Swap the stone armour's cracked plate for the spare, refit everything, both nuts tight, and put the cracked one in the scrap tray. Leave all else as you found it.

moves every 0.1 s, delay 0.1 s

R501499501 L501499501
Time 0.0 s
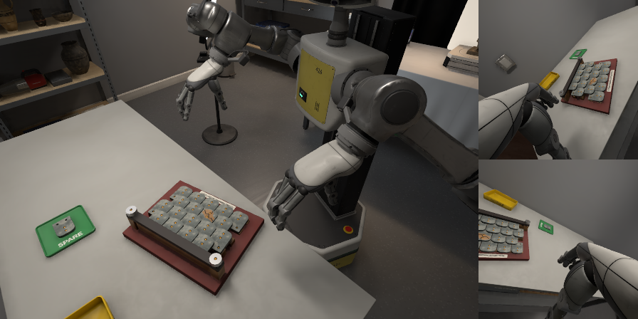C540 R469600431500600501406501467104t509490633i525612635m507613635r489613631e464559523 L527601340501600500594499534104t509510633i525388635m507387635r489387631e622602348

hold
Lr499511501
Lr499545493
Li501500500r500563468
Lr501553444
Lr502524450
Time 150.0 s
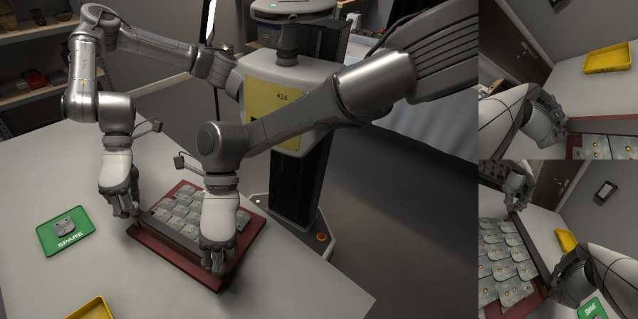C540 R430624362499600501496501400019t516533634i526567635m507568634r489547560e397548464 L483624329501600501503499600018t516466634i526432635m507432635r489454560e560530340

Rt500499500i500501500m500501500 Lt500501500i500499500m500499500
Rt500499500
Ri500501500m500501499 Lt500501500i500499499m500499499
Rt500499500i500502500m500501500 Lt500501500m500498500
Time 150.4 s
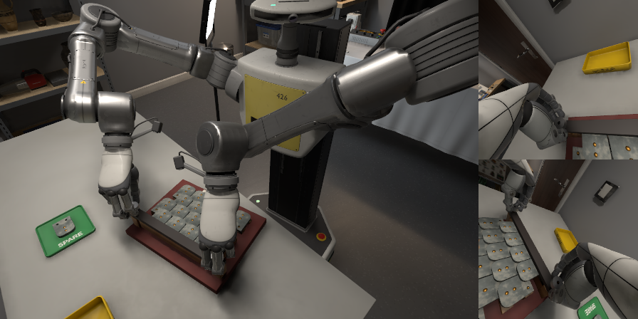C540 R430625362499600501496501400022t515531634i526568635m507570635r489547560e397548464 L483624329501600501503499600021t515468634i526430635m507431635r489454560e560530340

Rt499495499i500505500m500505500r500500501 Lt499505500i500495500m500495500r500500501
Rt499496500i500506501r500498505 Li500495500r500502505
Ri500504500r500499505 Lr500503507
Ri500502500r500499506 Lr500503507
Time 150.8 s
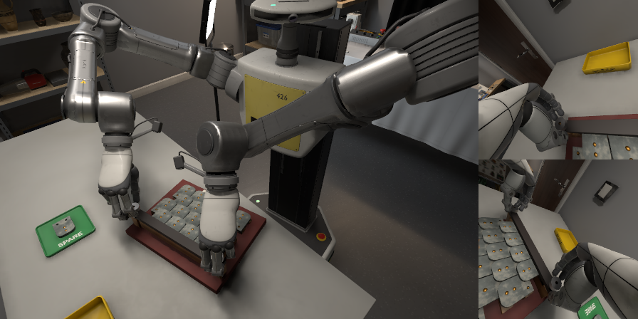C540 R430624363499600501496501400031t515527634i526574636m507574635r489545564e397548464 L483624329501600501503499600031t515473634i526425635m507426635r489456564e560530340

Rm500500501r500499506 Lt500501500r500501506
Rm500500501 Lr500500504
Rr500498504
Rr500499502 Lr500500501
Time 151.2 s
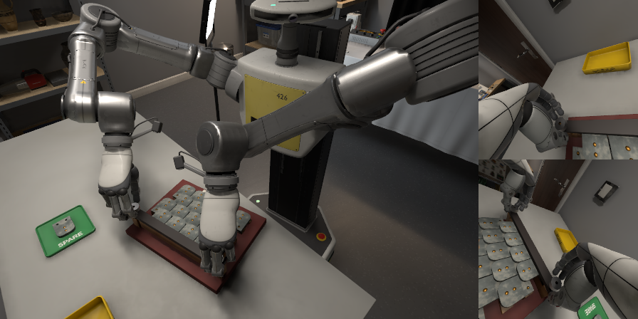C540 R430624362499600501496501400032t515527634i526575635m507575636r489544571e397548464 L483624329501600501503499600032t515473634i526425635m507426635r489457571e560530340

Lr500500501
R501499501501510500500 L501500500500510500500
R502500501501527500500 L501500500500527500500
R503499500500541501500e530465472 L503500500501541500500e543516486
R503498499500547502500e535466465 L504499500501547501500e549518487
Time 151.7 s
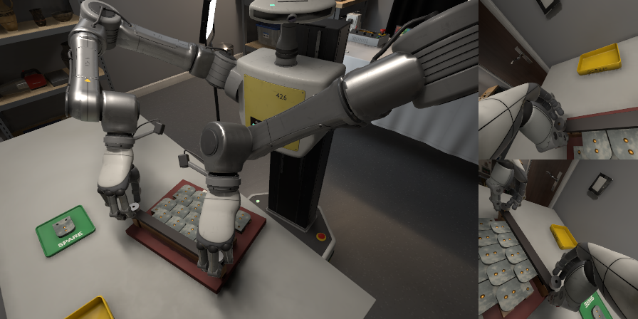C540 R430625363500600502472502404032t515527634i526575635m507575636r489544571e403539459 L483624329502600500527499596032t515473634i526425635m507426635r489457571e570533337

R502498499500549502500e536475459 L503499500501549501500e547519490
R501499499500550501500e536484457 L501500500501549501500e541517494
R499500500500548502500e534490457 L500500500501548501500
R500499500500545502500e530496460 L501499501501545501500e521510498
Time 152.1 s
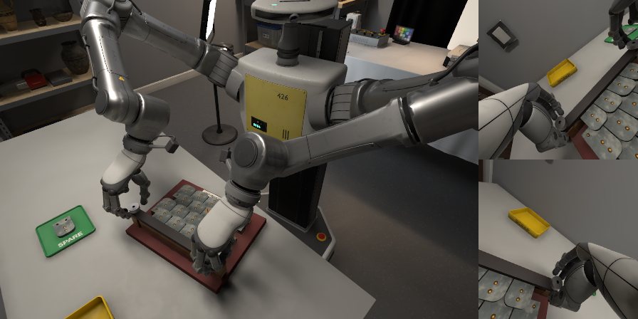C540 R430625362501600502417502444032t515527634i526575635m507575636r489544571e417531444 L484625329503600500582497557032t515473634i526425635m507426635r489457571e586538335

R501498500501542502500e526501464 L501498500501542501500e510504500
R501499501501538501500e522506468 L500498499501538501500e501503499
R500500501501535501500e518508472 L498498500501535501500e499515491
R500500501500535500500e515511474 L498498502501535501500e500534481
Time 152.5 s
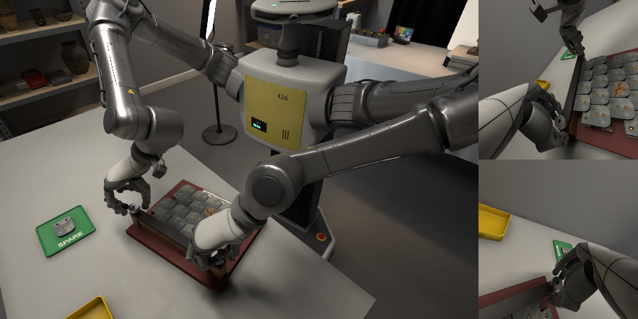C540 R429625362501600501400501498032t515527634i526575635m507575636r489544571e426532432 L484625327503600499600497503032t515473634i526425635m507426635r489457571e589541333

R500500500500540500500e514515473 L500500501501540500500e496546475
R500500500500546501500 L501499501501546500500
R500500500501548501500 L500499501502549500500
R499501501501549500500 L498498502502549500500
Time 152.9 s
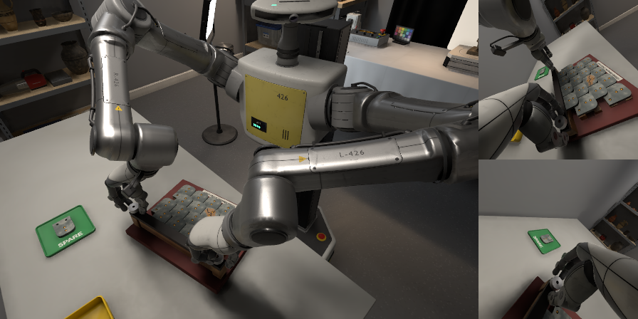C540 R429625361501600501416500555032t515527634i526575635m507575636r489544571e431539421 L484625327501600498584498447032t515473634i526425635m507426635r489457571e585558325

R499500502500549500500 L498499502501549499500e455522488
R499500502500549500500 L499500502501549499500e451517492
R499500502500548500500 L500499502501549499500e449515495
R499501501500548500500 L500500502500549498500e448515499
